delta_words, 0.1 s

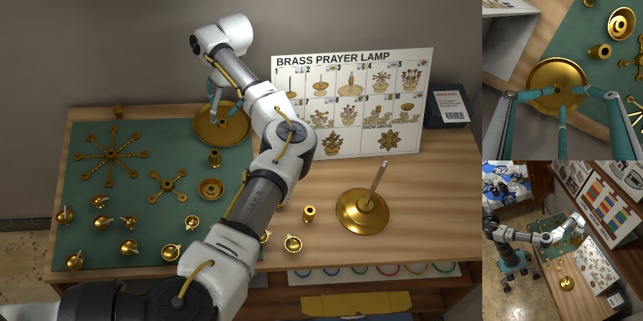R -27 1109 893, -11 99 -2, -99 -11 -13, 43, tips 0 -28 200, 24 14 200, -24 14 200. Base. Camera 1183, 2 83 55, 100 -3 0

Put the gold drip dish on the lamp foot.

R right 5 down 13 away 7 tipaway 0 open 1t500500500i500500500m500500500 B500500500
